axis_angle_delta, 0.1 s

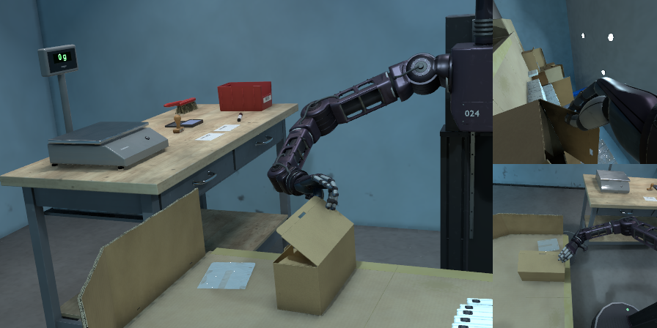R 510 -317 153, 71 47 -53, 4 72 70, 0, tips 13 32 105, 18 42 103, 3 40 102, -10 79 102, -23 84 88. Camera 1845 77 640, -88 -40 -26, -39 92 -8

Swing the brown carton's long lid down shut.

position: 0.0 -0.3 -0.3; rotation: 1.00 -0.05 0.00 4.5; thumb: 0.1 1.6 -0.6; index: 0.0 -1.0 -0.5; middle: 0.1 -0.7 -0.4; little: 0.0 0.0 0.0
